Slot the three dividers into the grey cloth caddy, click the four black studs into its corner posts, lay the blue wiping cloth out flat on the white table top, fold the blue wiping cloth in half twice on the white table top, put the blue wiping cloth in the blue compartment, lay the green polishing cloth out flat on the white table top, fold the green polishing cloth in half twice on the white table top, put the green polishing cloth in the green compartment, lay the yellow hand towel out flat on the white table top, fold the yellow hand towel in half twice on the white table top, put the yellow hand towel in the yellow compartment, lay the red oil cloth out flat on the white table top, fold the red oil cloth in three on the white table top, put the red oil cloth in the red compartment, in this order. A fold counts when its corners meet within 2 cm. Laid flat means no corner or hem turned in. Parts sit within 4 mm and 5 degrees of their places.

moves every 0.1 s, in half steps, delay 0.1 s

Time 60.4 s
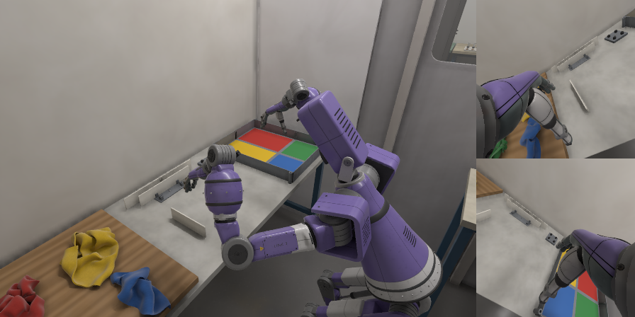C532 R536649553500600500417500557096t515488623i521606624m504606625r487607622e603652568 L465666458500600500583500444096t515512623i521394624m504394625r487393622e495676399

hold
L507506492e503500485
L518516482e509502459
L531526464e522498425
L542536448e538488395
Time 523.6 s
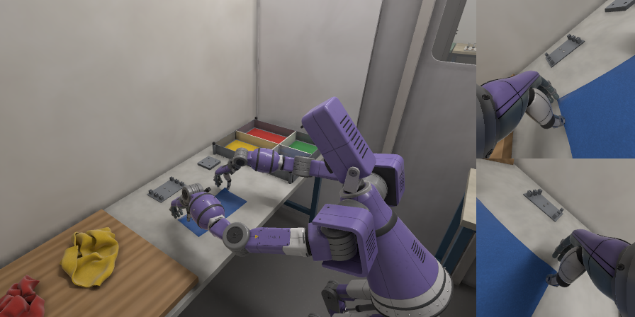C532 R475730553501600500413500549040t515519625i521574625m504575625r487575622e570686529 L433730497500600500576500435039t514480624i521426625m504426625r487425622e497688422

hold
R515490501501498504500t500499500i500501500r500501500 L517498511500496500500
R531478501503496505500t500498500i500503500m500502500r500502500 L535498521500492500500t501502500i500498500m500498500r500498500
R551466501504496507500t500496500i500504500m500503500r500503500 L555494535500488502500t501508500i500493500m500492500r500493500
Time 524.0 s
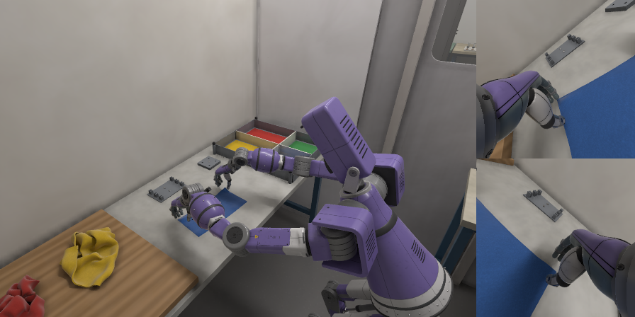C532 R475729554499600501413499549040t515519625i521574625m504575625r487575622e571687531 L434730498500600500577500436039t514480624i521426625m504426625r487425622e497688422

R564458500504494509500t500498500i500502500m500502500r500502500 L564492541500484502500t500502500i500498500m500498500r500498500
R574462500504492509500t500496500i500503500m500504500r500504500 L563498541500484500500t500506500i500495500m500495500r500495500
R584468498504492509500t500498500i500502500m500502500r500502500 L556504541502486500500t500502500i500498500m500499500r500498500
R587482495502492508500t500496500i500504500m500503500r500504500 L544506533500488500500t500508500i500492500m500493500r500492500
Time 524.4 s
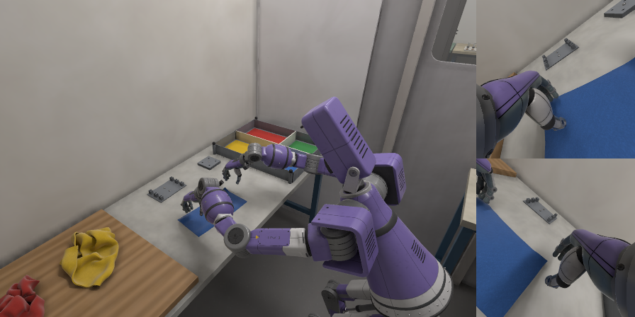C532 R489721554492600505411491545047t515516625i521578625m504578625r487578621e588692543 L447729506499600500584501445048t515485624i521421625m504421625r487421622e498691424

R589492493501490506500t500498500i500502500r500502500e594510536 L537504527500492500500t500502500i500498500m500499500r500498500
R588496491501490504500t500497500i500503500m500503500r500503500 L534504523500494500500t500506500i500494500m500494500r500494500
R587496487501490504500 L532506524500494500500t500502500i500498500m500498500r500498500
R587496485501490504500t500497500i500503500m500503500r500503500 L532508526500494500500t500507500i500493500m500492500r500493500
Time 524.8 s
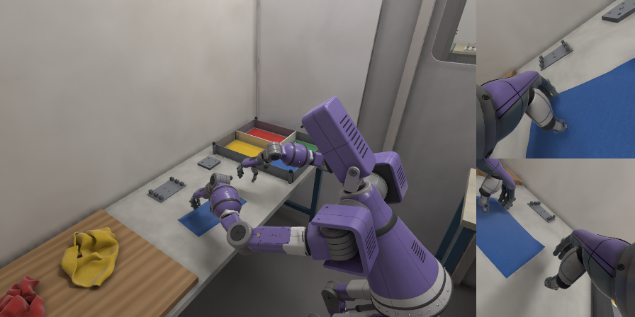C532 R508718552486599506409485538053t515513625i521581625m504581626r487582621e608695551 L456730512499600501587502451059t515490625i521416626m504417625r487415622e500693428

R585494485501490504500 L534508525500494500500t500502500i500498500m500498500r500498500
R579494486501490504500m500502500 L529514520500494500500t500507500i500494500m500493500r500494500e508502517
R563496488 L521520514t500511500i500490500m500490500r500490500
R543500490498496500500 L510524506t500515499i500488500m500485500r500486500
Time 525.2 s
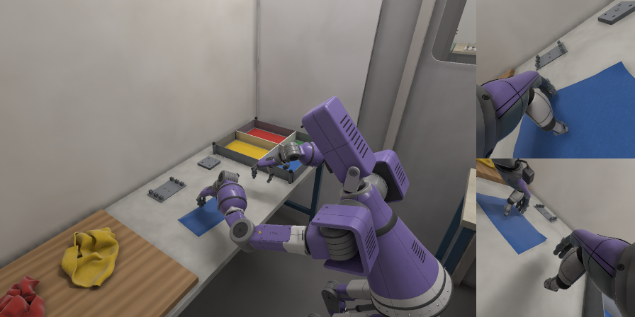C532 R526716549482598507407480531059t515510625i521584625m504584625r487584621e628694554 L463732518499600501589502455070t515496625i521410626m504411625r487410622e503694432

R527500492 L504526501t500512498i500490499m500487500
R515498495 L500520500i500493498r500492499
R509498496 L500514500
R506500499 L500510500
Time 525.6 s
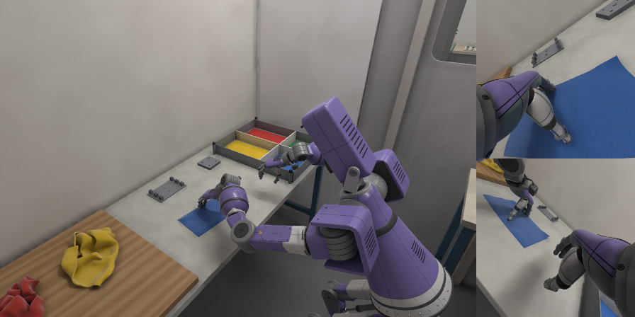C532 R532716547481598506407480530059t515510625i521584625m504584625r487584621e636692554 L464737518499600501590502456096t515511623i521397625m504394626r487396622e504696433

hold
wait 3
Lm501500500
L502502500500502498500
L504502499500506498500t501501500
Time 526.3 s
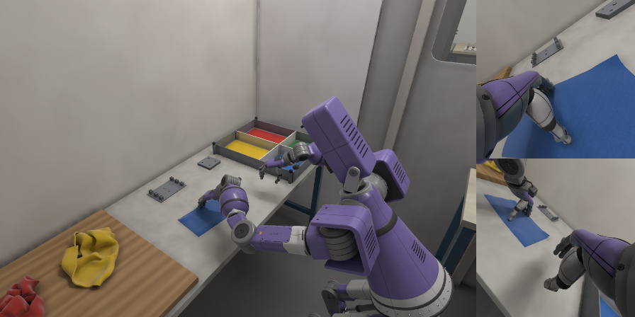C532 R533716547481598506407480530059t515510625i521584625m504584625r487584621e636692554 L464738518498600501590502456096t515512623i522394624m504393625r487393621e504696433

L508502498500514498500
L514502499500520498500m500501500
L516502497498522500500m500502500
L518502496498524500500
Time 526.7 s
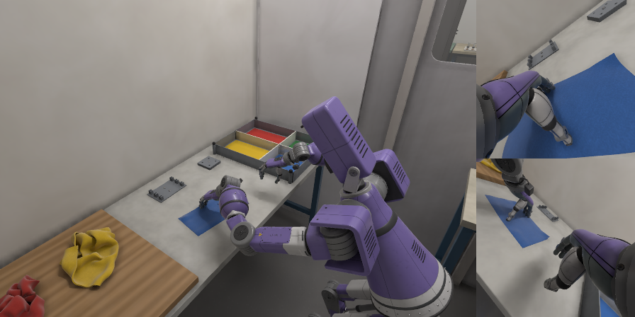C532 R533716547481598506407480530059t515510625i521584625m504584625r487584621e636692554 L466738518499600501585502448096t515513623i522394624m504392625r487393621e503697431

L516502498500524498500
L514502499500524498500t499499500
L514502499500522498500
L510504498500516498500m501502501
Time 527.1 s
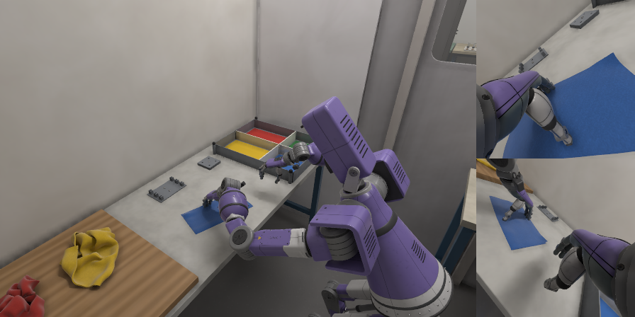C532 R533716547481598506407480530059t515510625i521584625m504584625r487584621e636692554 L470738518499600501574502433096t516513623i522394624m504393625r487393621e502698427

L506504499500510500500
hold
L500504500500502498500
hold
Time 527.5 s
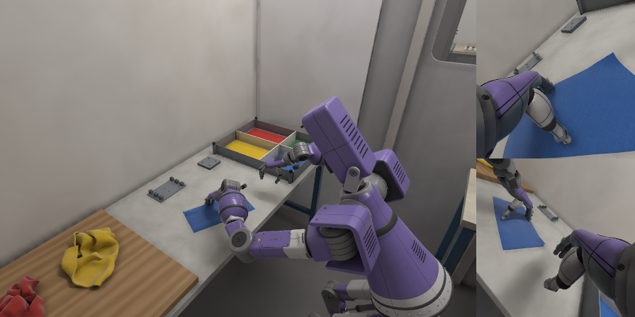C532 R533716547481598506407480530059t515510625i521584625m504584625r487584621e636692554 L471738517498600501568502427096t515512623i522394624m504393625r487393621e502698425

Lt501500500m500502501
hold
hold
L500504500m500502501
hold
hold
hold
hold
hold
Lm501502500
hold
hold
Lt499500500
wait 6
Lm500503501
Lt500499500
Lt500498500
hold
Lt500500501
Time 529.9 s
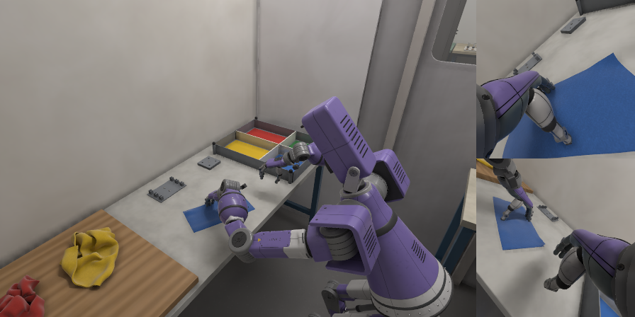C532 R533716547481598506407480530059t515510625i521584625m504584625r487584621e636692554 L471738518499600502568502427096t515512623i522394624m504394625r487393621e501698425

Lt500501500
Lt500501500
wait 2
L504504499498504498500
L506504499498510498500
L512504497500518498500
L516504497500522498500
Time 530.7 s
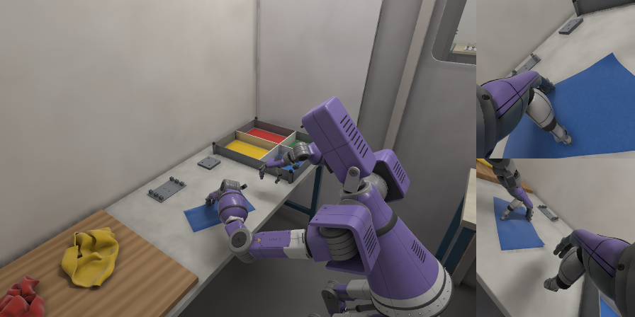C532 R533716547481598506407480530059t515510625i521584625m504584625r487584621e636692554 L472738517499600501565502424096t515512623i522394624m504394625r487393621e501698424

L516504497500524498500m501502500e493494485
L516504497498526498500
L516504497498526498500
L518502496500526498500
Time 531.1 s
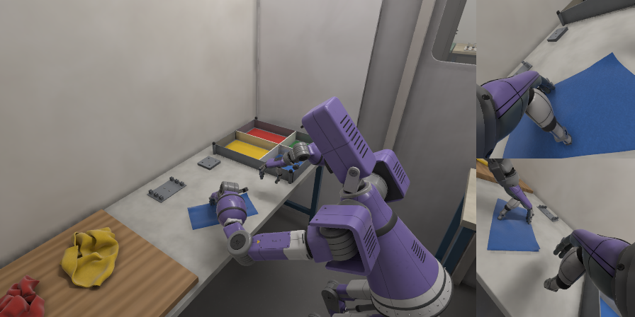C532 R533716547481598506407480530059t515510625i521584625m504584625r487584621e636692554 L475738517499600502551502414096t515512623i521394624m504394625r487393621e500697421

L516502497500526498500
L514502497498524498500
L513502495498524500500m500501501
L513504495500526500500
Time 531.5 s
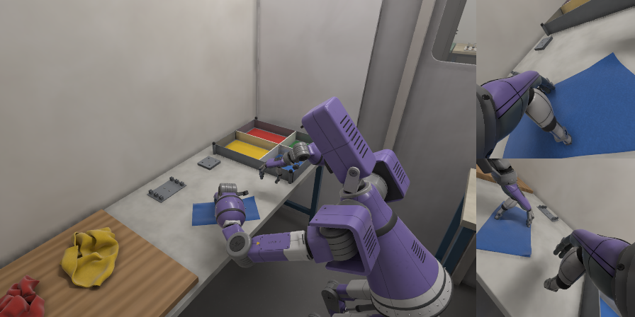C532 R533716547481598506407480530059t515510625i521584625m504584625r487584621e636692554 L479738516499600502533502406096t515512623i521394624m504394625r487393621e500697419

L514504497500526498500
L516502497498526498500
L518502498498526498500
L516502498498524498500
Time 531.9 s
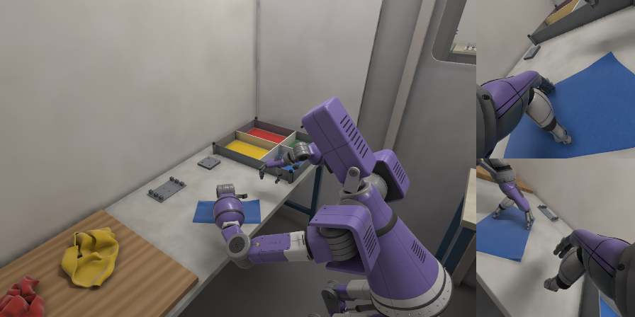C532 R533716547481598506407480530059t515510625i521584625m504584625r487584621e636692554 L482738515499600502514502401096t515512623i521394624m504394625r487393621e499697418

L516502498498524498500
L516502497500526500500
L516502498500526500500
L514502499498526498500m501501500
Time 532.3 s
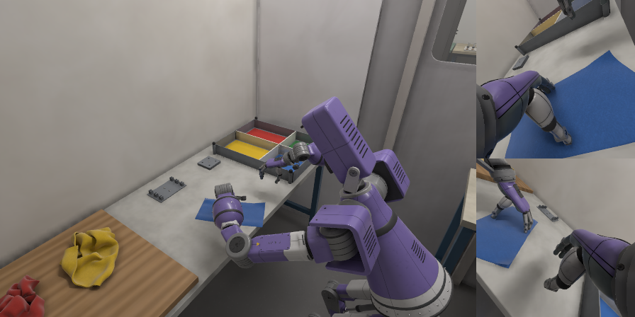C532 R533716547481598506407480530059t515510625i521584625m504584625r487584621e636692554 L485738515500600502496502400096t515512623i521394624m504394625r487393621e499698418

L514502499498526498500
L514502497498526500500m501500500
L516502497498524500500
L516502498498524500500
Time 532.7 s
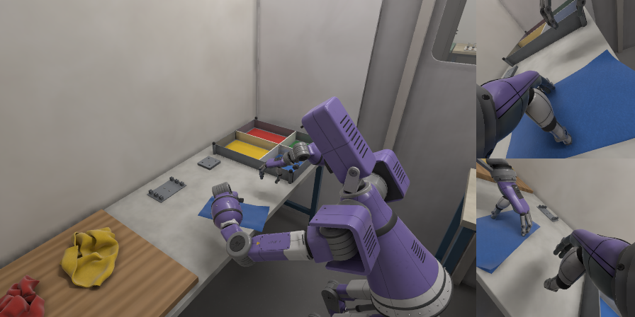C532 R533716547481598506407480530059t515510625i521584625m504584625r487584621e636692554 L489738514500600502476502403096t515512623i521394624m504394625r487393621e500698420

L514502499498520498500
L510502500498514498500
L504502499500508500500
L502502500
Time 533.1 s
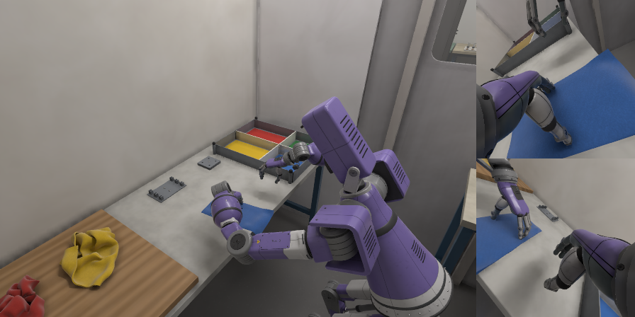C532 R533716547481598506407480530059t515510625i521584625m504584625r487584621e636692554 L492738514501600502462502407096t515512623i521394624m504394625r487393621e500697422

L500502500498500500500
hold
hold
hold
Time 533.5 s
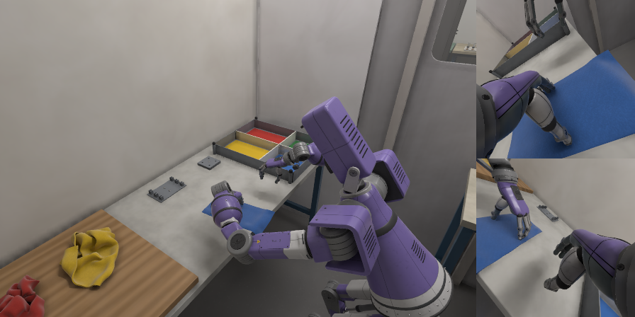C532 R533716547481598506407480530059t515510625i521584625m504584625r487584621e636692554 L492737514501600502461502408096t515512623i521394624m504394626r487393621e500697422

hold
L500502500
Lm500501501
hold
Lm499501501
hold
hold
hold
hold
hold
hold
Lm500500499
hold
hold
hold
hold
Lm500501501
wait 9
L499502504500502500500
L500502508500506500500m499501500
L503502514498510500500
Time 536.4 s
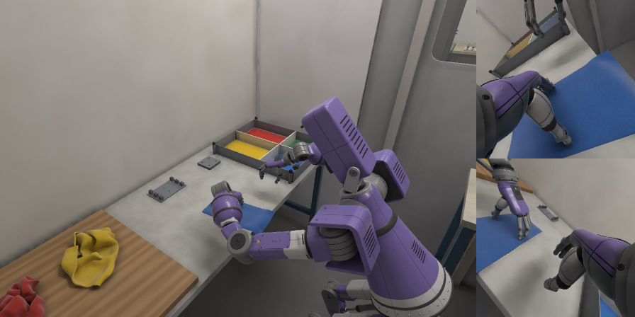C532 R533716547481598506407480530059t515510625i521584625m504584625r487584621e636692554 L492738514501600502461502408096t515512623i521394624m504394625r487393621e500697423

L503502516498510500500
L502504518498512500500
L500504518498512500500m500499501
L500502516498510500500
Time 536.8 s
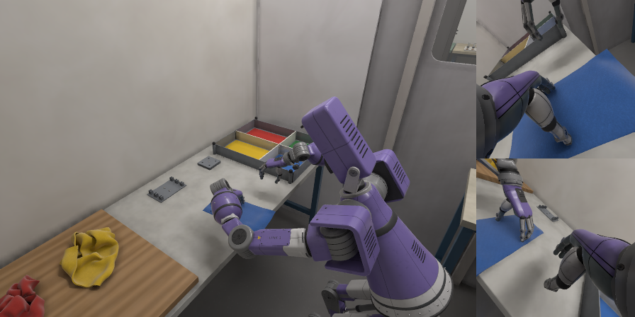C532 R533716547481598506407480530059t515510625i521584625m504584625r487584621e636692554 L492738518501600502453502412096t515512623i521394624m503395625r487393621e502696428

L500502510500506500500
L501504506500504500500
hold
Lm501500500
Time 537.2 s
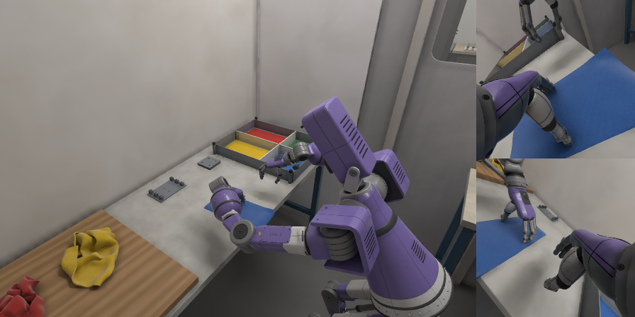C532 R533716547481598506407480530059t515510625i521584625m504584625r487584621e636692554 L492738520501600502449502414096t515512623i521394624m503394626r487393621e503695432

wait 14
Lm500500499
hold
hold
hold
Lt501499500m501500501
Lm501501501
Lt501498500
Lt501497500
Lt500497501m500501501
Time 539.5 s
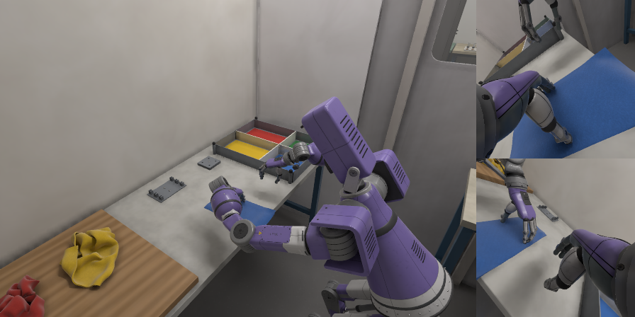C532 R533716547481598506407480530059t515510625i521584625m504584625r487584621e636692554 L492738520501600502448502414096t516511623i521394624m504393625r487393621e503695432

hold
Lt500498501
hold
Lt500499500
Lm500501500
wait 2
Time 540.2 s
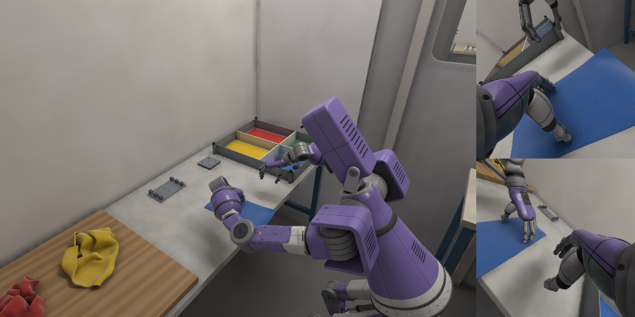C532 R533716547481598506407480530059t515510625i521584625m504584625r487584621e636692554 L492738520501600502448502414096t515508623i521394624m504394626r487393621e503695432

Lt499499500
Lm500502501
hold
hold
Lm500502500
hold
hold
hold
Lt500499500
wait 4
Lt501499501
hold
hold
Lt501500500
hold
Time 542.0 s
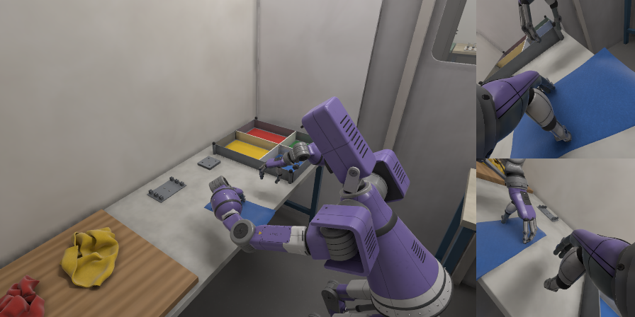C532 R533716547481598506407480530059t515510625i521584625m504584625r487584621e636692554 L492738520501600502448502414096t516508624i521394624m504394625r487393621e503695433

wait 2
Lm501501501
hold
L500500498
L500490498
R497500497 L499478496498498500500t499499500i500503501m500505500r500503500
R492500490e490498502 L499468494500494500500t499503500i500501501m499501500r500501500e487482487
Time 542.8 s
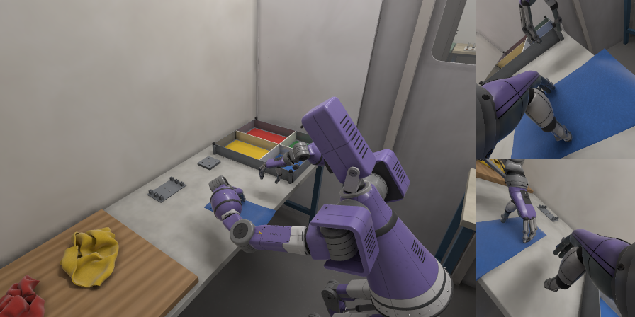C532 R533716547481598506407480530059t515510625i521584625m504584625r487584621e636692554 L492736520501600501449502414096t516508623i521394624m505394626r487393621e503695432

R486500483500500502500t500499500i500501500r500501500 L498466490502490502500t499501500i500502501m499502499r500502500
R486500485503500505500 L499474488504480501500t500502500m500499499
R489502488503498505500i500501500m500501500 L501482485508472500500t500499501i500502501m500501500r500502500
R492504490501498506500 L503490485508468498500
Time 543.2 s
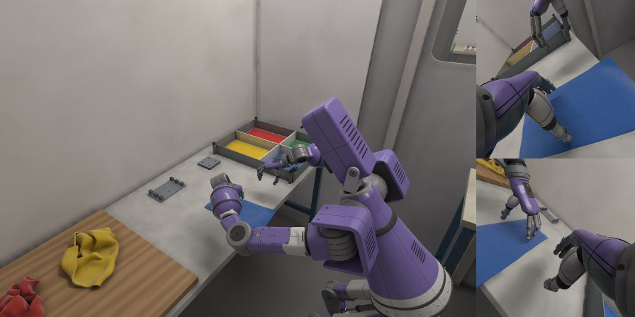C532 R531716544479598507407478529060t514509625i521584625m504584625r487585621e634693554 L492730518500600504459503409096t515510624i521396625m504397625r487396621e500693427

R490502490501498506500t501499500i500501500r500501500 L503494485508466498500t500498500i500502500m500502500r500502500
R490502490501498506500 L503492485508466500500t500498501
R490502490501498506500t500499500m500501500 L504492481508468500500t500497501m500502500r500502500
R492502490501500506500t500499500 L504492483508468498500t500497501
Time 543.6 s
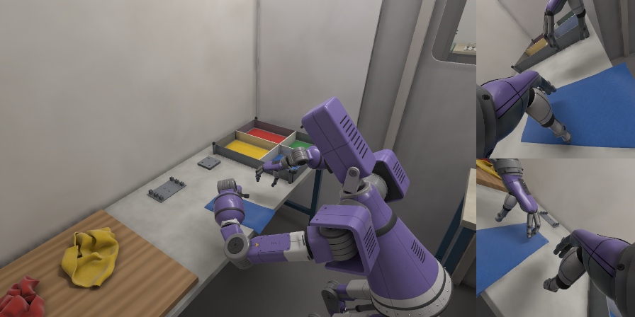C532 R528717542475596508408474528062t515509625i521585625m504585625r487586621e633695554 L493728515498600510483509402093t515508624i521402627m504398625r487398621e498695416

R491504486501500506500t500499500i500501500 L502492483508468498500t500493501i500498499m500502500r500503500
R489504486504498507500 L505492485508468500500t500498500i500498499m500502500
R488504484504498507500t500499500m500501500r500501500 L507492484508466500500t500499499m500503500r500503500
R488504484501498506500 L507492484508466500500
